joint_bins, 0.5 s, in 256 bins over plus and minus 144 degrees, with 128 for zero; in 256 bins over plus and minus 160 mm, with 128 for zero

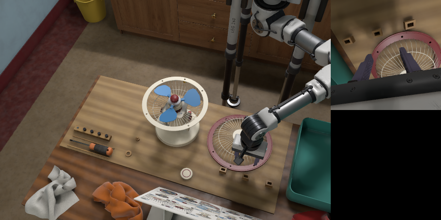R joints -58 103 99 102 -101 -78 -42, 741 67 98, 0 0 -100, 0 -100 0, 60. Torso joints 684. Base. Camera 1351 94 1297, -49 -27 -83, -37 93 -8

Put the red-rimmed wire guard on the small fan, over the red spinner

129 128 128 128 128 128 127 140 128 128 128 128
